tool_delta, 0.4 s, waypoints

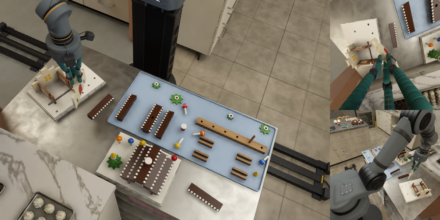R -256 818 615, 0 100 0, 99 0 -12, 14. Base. Camera 1008, 7 85 52, 100 -8 0

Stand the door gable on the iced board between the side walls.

R525421499500499556494 B500500500
